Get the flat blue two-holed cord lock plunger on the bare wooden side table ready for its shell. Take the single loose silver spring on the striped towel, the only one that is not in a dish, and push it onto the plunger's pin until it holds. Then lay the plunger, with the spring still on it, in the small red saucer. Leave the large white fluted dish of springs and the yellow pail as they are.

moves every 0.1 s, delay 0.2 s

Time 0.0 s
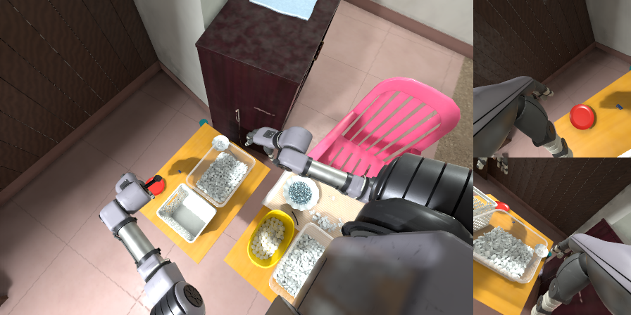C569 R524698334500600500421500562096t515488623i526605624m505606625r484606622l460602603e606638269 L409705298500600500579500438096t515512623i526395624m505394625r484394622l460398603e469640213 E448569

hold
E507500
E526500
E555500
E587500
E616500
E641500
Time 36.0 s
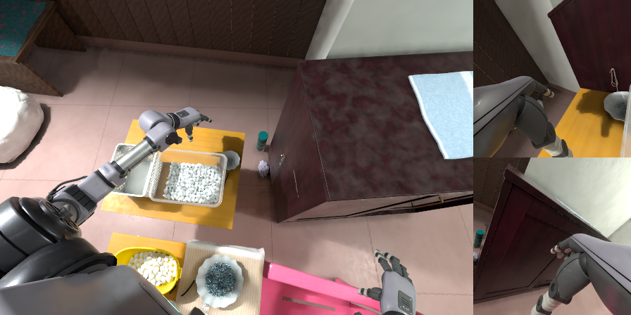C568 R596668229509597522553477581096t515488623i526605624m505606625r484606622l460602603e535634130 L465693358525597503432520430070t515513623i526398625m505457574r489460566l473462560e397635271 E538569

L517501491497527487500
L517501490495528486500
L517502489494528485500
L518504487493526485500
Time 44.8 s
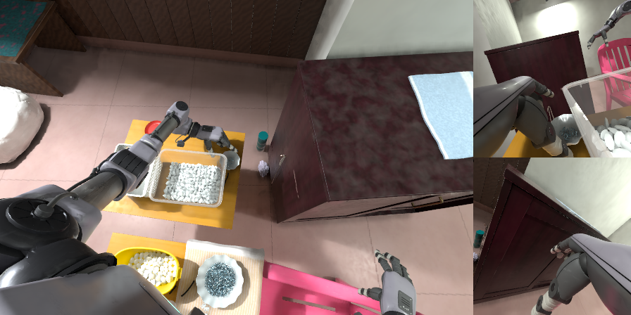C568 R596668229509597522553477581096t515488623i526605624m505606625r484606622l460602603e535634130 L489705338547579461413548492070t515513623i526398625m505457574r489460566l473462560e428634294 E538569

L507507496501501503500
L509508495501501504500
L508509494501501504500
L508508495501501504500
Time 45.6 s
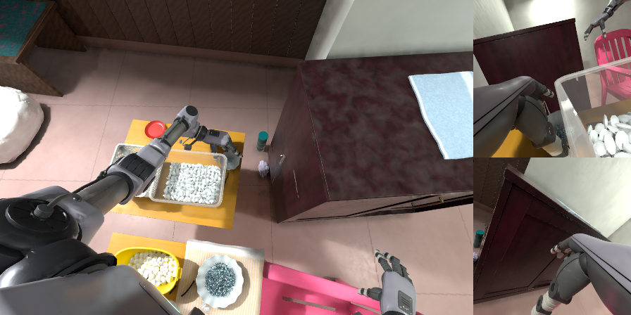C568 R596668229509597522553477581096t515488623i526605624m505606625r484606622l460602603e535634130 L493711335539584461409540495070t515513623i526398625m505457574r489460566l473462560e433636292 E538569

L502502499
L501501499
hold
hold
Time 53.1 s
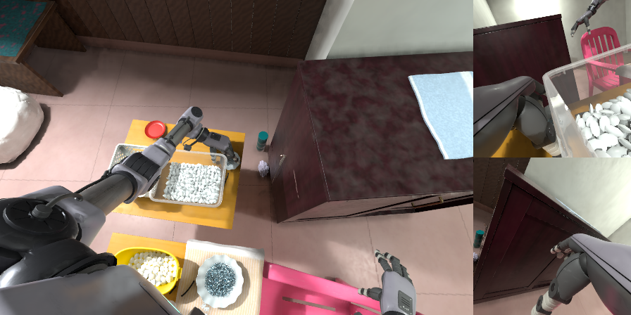C568 R596668229509597522553477581096t515488623i526605624m505606625r484606622l460602603e535634130 L491714332529587460407535507071t515513623i526397625m505457574r489460566l473462560e436636293 E538569

hold
hold
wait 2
L500500500499501500500
L499500500499502500500
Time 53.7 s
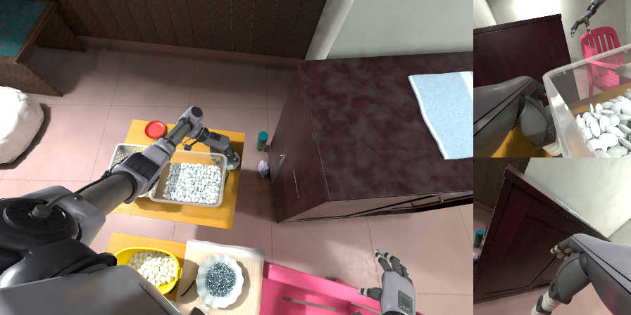C568 R596668229509597522553477581096t515488623i526605624m505606625r484606622l460602603e535634130 L491714332529587460407535507071t515513623i526397625m505457574r489460566l473462560e436636293 E538569

L497500500499502500500
L495500499500502500500
L494500500500502500500
L493500500500503500500
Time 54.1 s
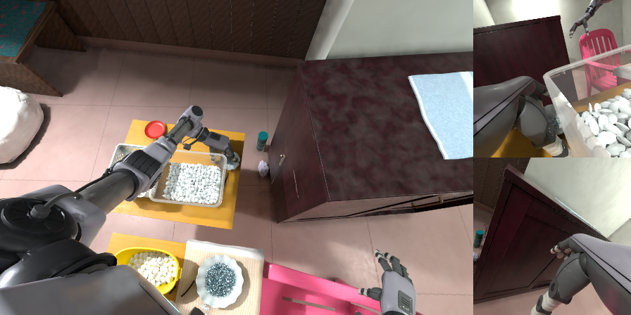C568 R596668229509597522553477581096t515488623i526605624m505606625r484606622l460602603e535634130 L490714332529586458407535509071t515513623i526397625m505457574r489460566l473462560e437635294 E538569

L494499501500503500500
L493500501500503500500
L493500500
L493500501500502501500
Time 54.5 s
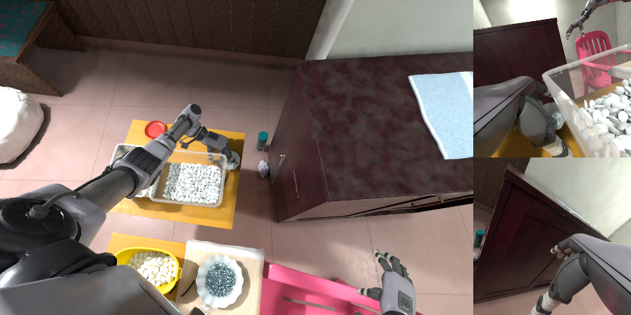C568 R596668229509597522553477581096t515488623i526605624m505606625r484606622l460602603e535634130 L487714332527586458407535513071t515513623i526397625m505457574r489460566l473462560e437634296 E538569

L493500501
L493500502500501500500
L493500501
L493500501
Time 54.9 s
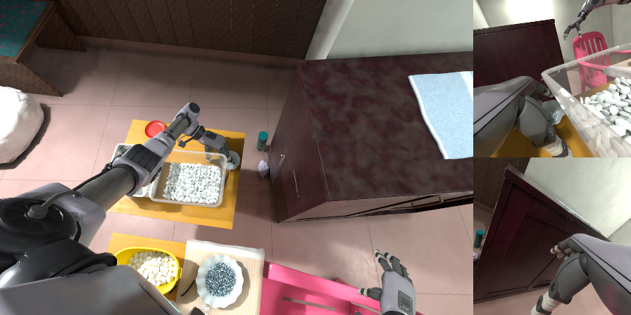C568 R596668229509597522553477581096t515488623i526605624m505606625r484606622l460602603e535634130 L484714332525587457407535515071t515513623i526397625m505457574r489460566l473462560e438633298 E538569

L494500501
L495500501
L496500502
L496500501
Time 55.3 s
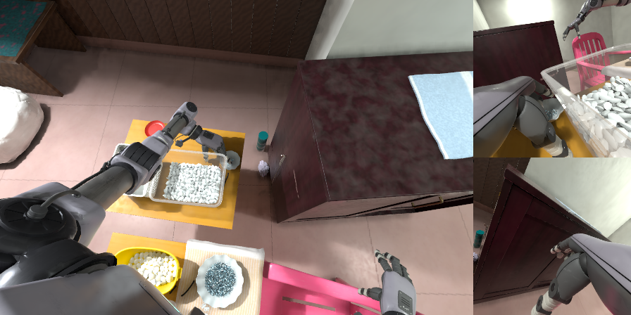C568 R596668229509597522553477581096t515488623i526605624m505606625r484606622l460602603e535634130 L482714333526586457408535515071t515513623i526397625m505457574r489460566l473462560e437632299 E538569

L497500501
L497500501
hold
L499500501
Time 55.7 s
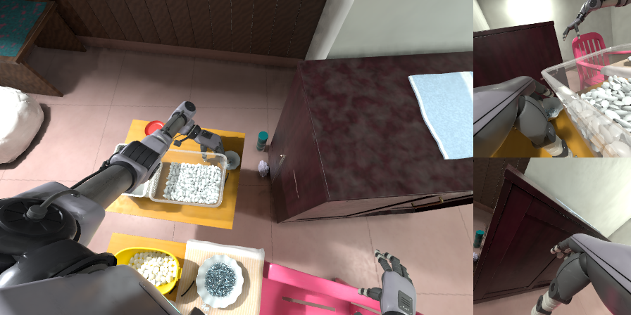C568 R596668229509597522553477581096t515488623i526605624m505606625r484606622l460602603e535634130 L480714333526586457408535515071t515513623i526397625m505457574r489460566l473462560e436632299 E538569

hold
hold
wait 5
L500497501t500492502i500502501
L500494502t500488502i499506501
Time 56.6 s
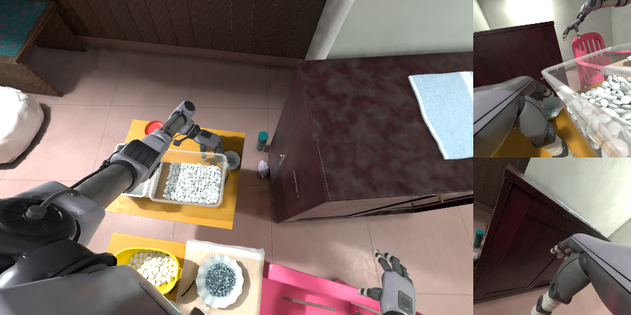C568 R596668229509597522553477581096t515488623i526605624m505606625r484606622l460602603e535634130 L480714333526586457408535515071t515513623i526397625m505457574r489460566l473462560e437631300 E538569

L499492504500500502500t500486501i499509500
L497491504501499504500t500488497i499510499
L495491506502497507500t500490493i499509497
L492494506502495510500t500490489i499509493
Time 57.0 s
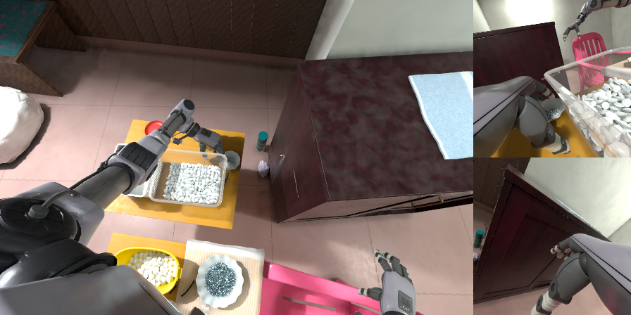C568 R596668229509597522553477581096t515488623i526605624m505606625r484606622l460602603e535634130 L480712334524587457407533515053t515499625i525406626m505457574r489460566l473462560e435632299 E538569

L492497507503494511500t500491487i499509489
L492499507503494511500t500490490i499509487
L492501506503494512500t500490495i499509491
L491503505503494512500t500490498i499510495
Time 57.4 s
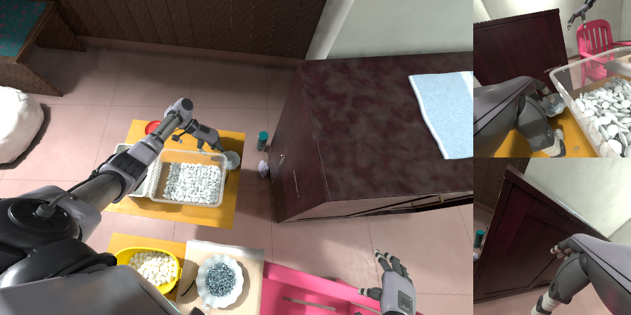C568 R596668229509597522553477581096t515488623i526605624m505606625r484606622l460602603e535634130 L477710337516591461403521510035t515487614i524417619m505457574r489460566l473462560e427635293 E538569

L491505505504494512500t500490500i499510499
L491506505503494512500t500490500i499510500
L491506505503494512500t500493500i499510500
L491506505503494512500i499505500
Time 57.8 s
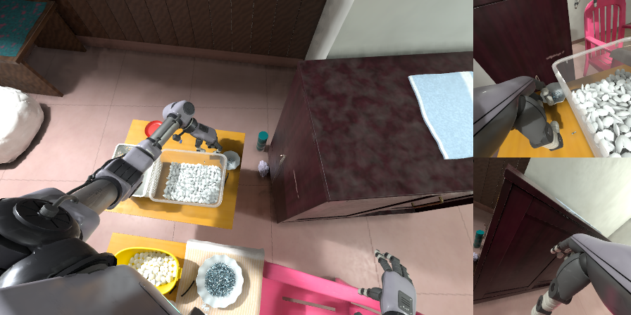C568 R596668229509597522553477581096t515488623i526605624m505606625r484606622l460602603e535634130 L472711340501594466400502501015t515474609i523431610m505457574r489460566l473462560e424637289 E538569

L492507504503495512500t500497500i499506500
L493507504503495511500t500505499i500502499
L495505503503496508500t500505499i500504499m500500498r500500498l500500498
L496503502502498505500t500501500i500501500m500499500r500499500l500500499
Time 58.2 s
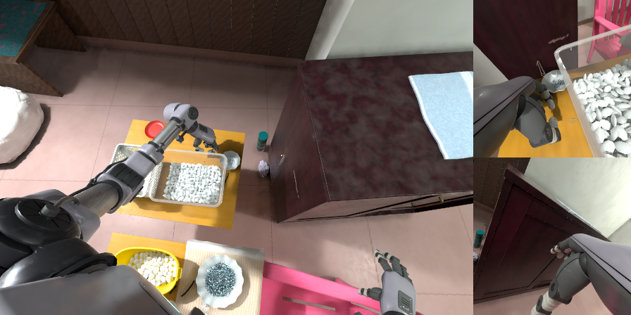C568 R596668229509597522553477581096t515488623i526605624m505606625r484606622l460602603e535634130 L468714342488594469401485493005t515468609i522440610m505457574r489460566l473462560e424638286 E538569

Lt500497500m500500501r500500501l500500501
L499500500500500501500t500495500m500500501r500500501l500500501
L500500500t500499500i500501500
Lt500499499i500502499m500500498r500500498l500500499
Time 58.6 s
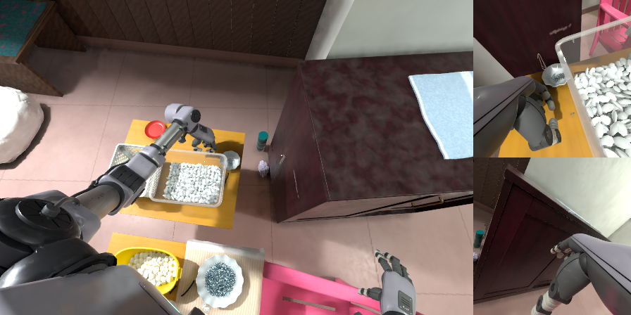C568 R596668229509597522553477581096t515488623i526605624m505606625r484606622l460602603e535634130 L466715343483594471403479490006t515470608i522441610m505456574r489460566l473462559e425639285 E538569

Lt500498500i500499500m500501500r500501500l500500499
L500502498499499499500i500499500m500500501r500500501l500500501
L500504495497499498500m500500501r500500501l500500501
L500506491495499497500
L500507489494498496500
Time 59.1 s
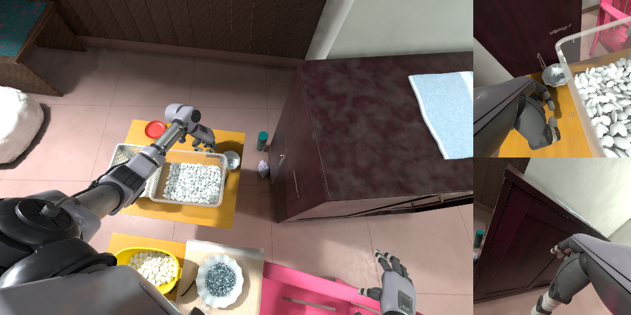C568 R596668229509597522553477581096t515488623i526605624m505606625r484606622l460602603e535634130 L466715342484594471403480489003t515467608i522441610m505457574r489460566l473462559e425639285 E538569

L500509488493497495500
L499509489493498494500
L499509491
L499507492498499498500
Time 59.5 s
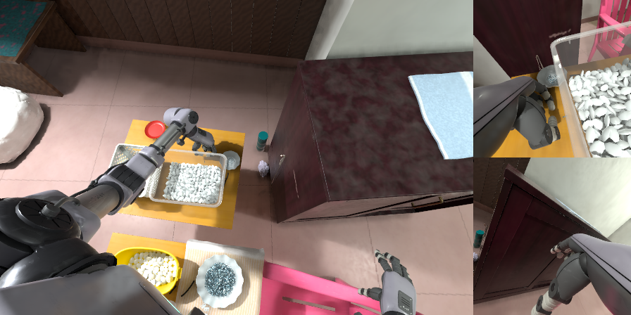C568 R596668229509597522553477581096t515488623i526605624m505606625r484606622l460602603e535634130 L467718338489592463402484488002t515466608i522441610m505457574r489460566l473462560e425639285 E538569

L500506493
L500505495
L500504497
hold
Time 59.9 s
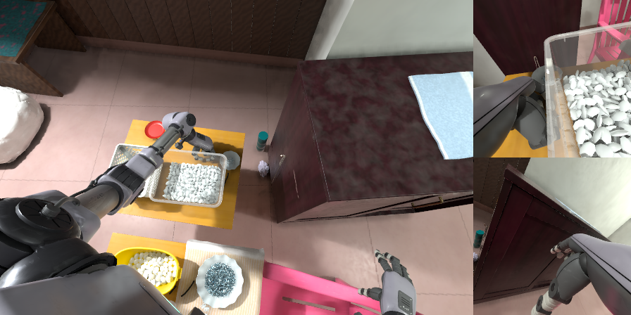C568 R596668229509597522553477581096t515488623i526605624m505606625r484606622l460602603e535634130 L466721334493591458402487487002t515466608i522441610m505457574r489460566l473462560e425639285 E538569

L500501499
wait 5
L500501500
hold
L500500500
